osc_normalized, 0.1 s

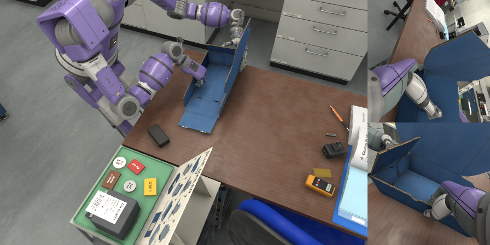R 359 123 783, -12 23 -97, 99 9 -10, 0, tips 15 38 124, 20 50 125, 5 52 125, -12 50 121. L 463 265 835, -20 -98 -5, -83 14 54, 96, tips 15 12 121, 21 -107 124, 4 -115 124, -14 -123 115. Base. Camera 768 -765 1771, -29 52 -80, 90 44 -4

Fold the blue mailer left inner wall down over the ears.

[0.000, 0.000, 0.000, 0.000, 0.000, 0.000, 0.99, 0.000, 0.000, 0.000, 0.000, 0.000, 0.000, 0.000, 0.000, 0.000, 0.000, 0.000, 0.000, 0.000, 0.000, 0.000, 0.000, 0.000, 0.000, -1.00, 0.000, 0.000, 0.000, 0.000, 0.000, 0.000, 0.000, 0.000, 0.000, 0.001, 0.014, 0.008, 0.000, 0.000, 0.000]
